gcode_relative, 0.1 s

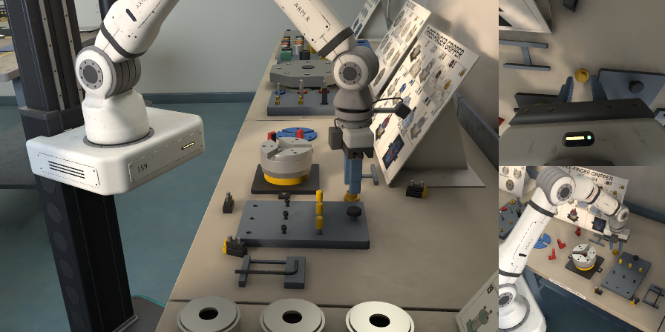R 617 82 38, 0 0 -100, 60 -80 0, 33. Base. Camera 981 -771 468, -53 75 -39, 83 56 -5

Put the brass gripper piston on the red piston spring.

G91 G1 X0.5 Y0.4 Z-2.4
